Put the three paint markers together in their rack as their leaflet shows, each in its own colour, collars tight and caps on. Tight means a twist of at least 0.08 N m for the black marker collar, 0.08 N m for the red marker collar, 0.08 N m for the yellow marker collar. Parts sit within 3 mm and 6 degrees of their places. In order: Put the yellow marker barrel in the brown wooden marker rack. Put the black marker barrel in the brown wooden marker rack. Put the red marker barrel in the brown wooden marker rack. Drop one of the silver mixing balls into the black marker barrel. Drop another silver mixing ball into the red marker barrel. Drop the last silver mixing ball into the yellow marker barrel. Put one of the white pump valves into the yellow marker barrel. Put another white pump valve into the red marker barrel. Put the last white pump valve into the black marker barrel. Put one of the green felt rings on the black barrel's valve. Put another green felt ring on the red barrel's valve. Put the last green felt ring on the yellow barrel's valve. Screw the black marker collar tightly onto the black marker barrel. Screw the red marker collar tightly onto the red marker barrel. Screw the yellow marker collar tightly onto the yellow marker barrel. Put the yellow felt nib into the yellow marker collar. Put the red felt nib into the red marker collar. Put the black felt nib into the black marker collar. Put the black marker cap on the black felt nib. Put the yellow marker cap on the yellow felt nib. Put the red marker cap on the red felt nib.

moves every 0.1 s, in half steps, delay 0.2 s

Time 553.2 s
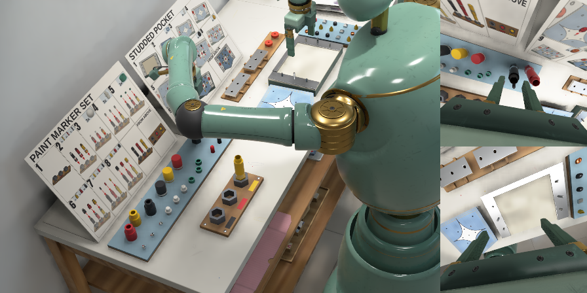C544 R524813678500600500558500582110e593758702 L440817612501600499540501592037e453759541

L500546500
L501542498
L503532499
L503518499
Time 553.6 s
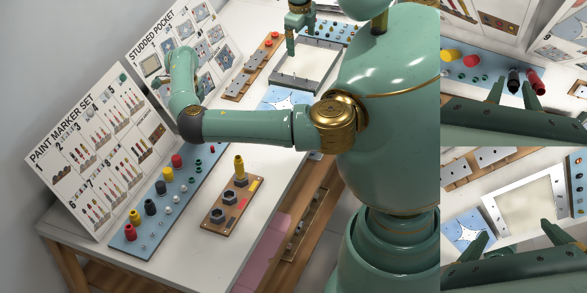C544 R524813678500600500558500582110e593758702 L440826612501600499540501592037e453764541

L501508498
hold
hold
hold
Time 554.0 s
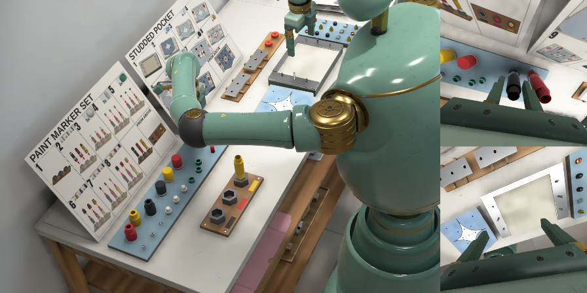C544 R524813678500600500558500582110e593758702 L440829612501600499540501592037e453766541

L500498500500500500463
hold
hold
hold
hold
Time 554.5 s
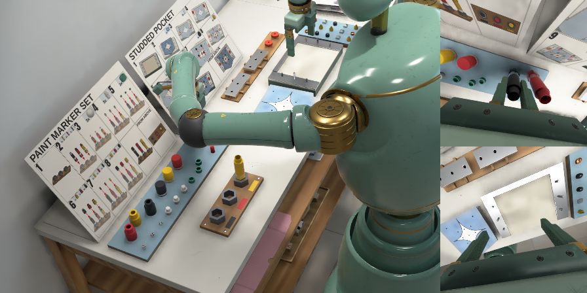C544 R524813678500600500558500582110e593758702 L440829612501600499540501592025e453766541

hold
L501490498
L501480498
L500466500
L501454498
L504444484
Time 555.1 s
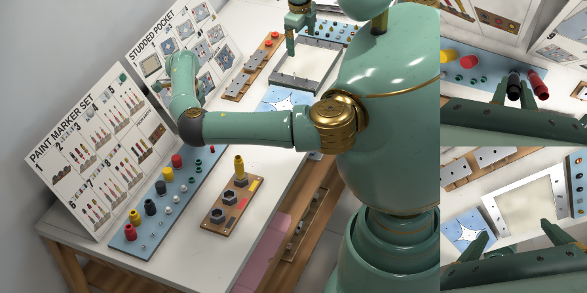C544 R524813678500600500558500582110e592758702 L440825612501600499540501592025e453763541

L508440465
L515460442500500500500
L517482422
L518494411
